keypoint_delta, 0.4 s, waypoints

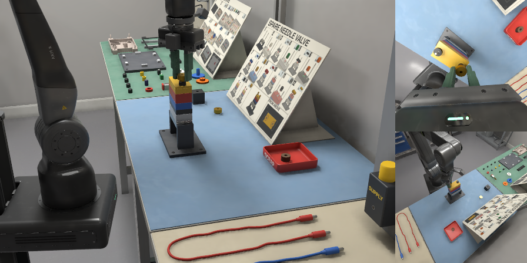R -45 387 1214, 0 100 0, 83 0 -56, 26. Base. Camera 598, -1 41 91, 100 1 0

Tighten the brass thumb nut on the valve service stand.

R500500500489500510512500490 B500500500
